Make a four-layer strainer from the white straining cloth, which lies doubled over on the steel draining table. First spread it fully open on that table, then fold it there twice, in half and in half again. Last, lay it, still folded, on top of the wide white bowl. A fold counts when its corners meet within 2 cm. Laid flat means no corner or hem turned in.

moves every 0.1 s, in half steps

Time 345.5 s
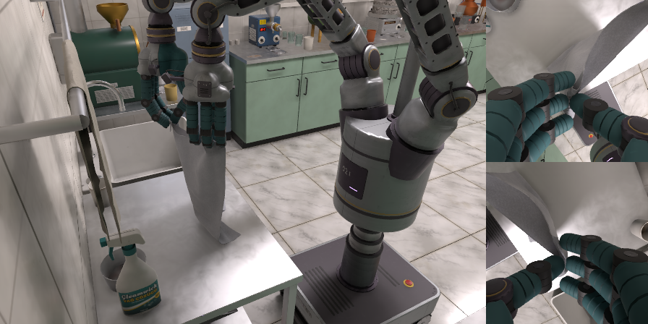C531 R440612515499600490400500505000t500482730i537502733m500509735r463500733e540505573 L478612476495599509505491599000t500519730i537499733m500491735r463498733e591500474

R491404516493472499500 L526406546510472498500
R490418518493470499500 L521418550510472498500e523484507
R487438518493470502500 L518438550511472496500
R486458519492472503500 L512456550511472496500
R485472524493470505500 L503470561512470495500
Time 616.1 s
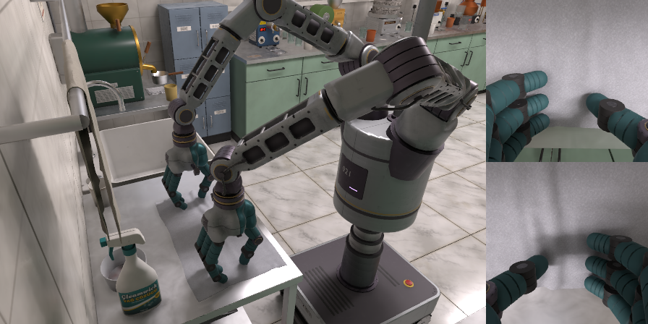C531 R450701522500600500410500457055t500457732i537540734m500540734r463540734e521534559 L491701439500600500590500543056t500544732i537460734m500460734r463459734e584551425

hold
hold
Rt500505500i500496500m500496500r500496500 Lt500495500i500504500m500504500r500504500
R502504501
Rt500505500m500496500r500496500 Li500504500m500504500r500504500
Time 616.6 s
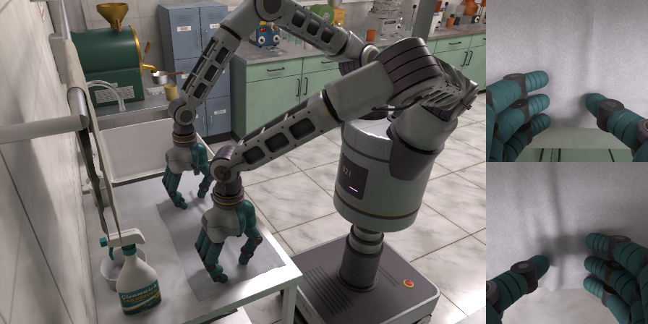C531 R450701522500600500410500457050t500460732i537538734m500538734r463538734e520534559 L491701439500600500590500543051t500541732i537462734m500462734r463462734e584551425

Rt500505500i500496500m500496500r500496500 Lt500495500i500504500m500504500r500504500
Rt500505500m500496500r500496500 Lt500495500i500504500m500504500r500504500
Ri500496500m500496500r500496500 Li500504500m500504500r500504500
Rt500504501i500497501m500496501r500496501 Lt500496500i500504500m500504500r500504500
Rt500504501i500497501m500496501r500496501 Lt500496500i500504500m500504500r500504500
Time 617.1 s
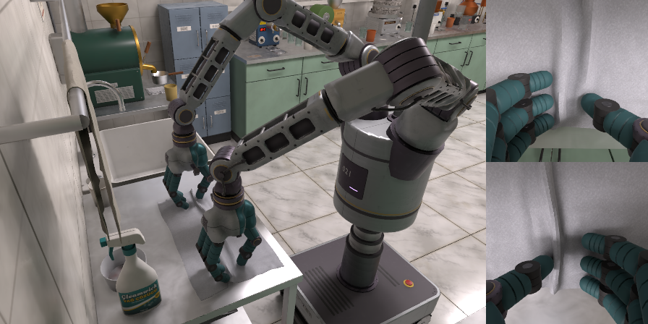C531 R450701522500600500410500457038t500466732i537533734m500532734r463532734e520534559 L491701438500600500590500543039t500536731i537468734m500468734r463468734e584551425

Rt500504500i500496500m500496500r500496500 Li500504500m500504500r500504500
Rt500505500i500495500m500495500r500495500 Lt500496501i500504501m500504501r500504501
Rt500505500i500495500m500495500r500495500 Li500504501m500504501r500504501
Rt500505500i500496500m500495500r500495500 Lt500496500i500504500m500504500r500504500
Rt500505500i500496500m500495500r500495500 Lt500495500i500505500m500505500r500506500
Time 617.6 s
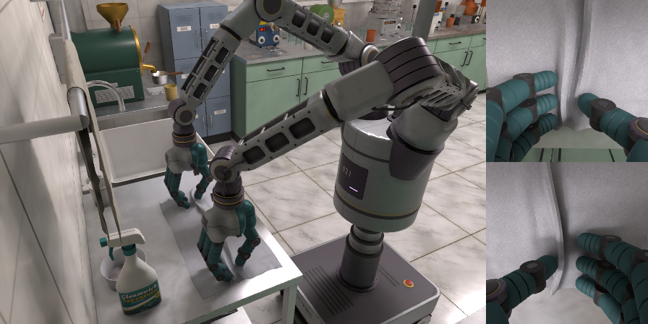C531 R450701522500600500410500457025t500472732i537527734m500525734r463525735e520534559 L491701438500600500590500543028t500530732i537474735m500474735r463474735e584551425

Rt500504500i500496500m500495500r500495500 Li500505500m500505500r500506500
Rt500504500i500496500m500495500r500495500 Lt500496500i500505500m500505500r500505500
Rt500504500i500496500m500495500r500495500 Lt500496500i500505500m500505500r500505500
Ri500496500m500496500r500495500 Lt500496501i500505500m500505500r500505500
Rt500503500i500496500m500496500r500496500 Li500505500m500505500r500505500
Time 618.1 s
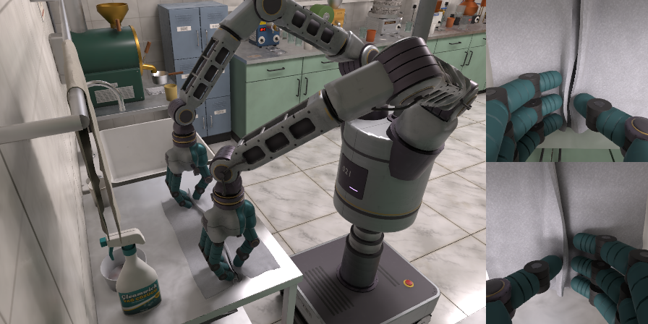C531 R450701522500600500410500457011t500478731i537521734m500518734r463518734e520534559 L491701438500600500590500543015t500524731i537481734m500481734r463482735e584551425

Rt500503500i500496500m500496500r500496500 Lt500496501i500505500m500505500r500505500
Rt500503501i500496501m500496501r500496501 Lt500496500i500505500m500505500r500505500
Rt500503501i500497501m500496501r500496501 Lt500496500i500505500m500505500r500505500
Rt500503501i500496500m500496500r500495500 Lt500496500i500505500m500505500r500505500
Rt500504501i500495500m500494500r500494500 Lt500496501i500505500m500505500r500505500
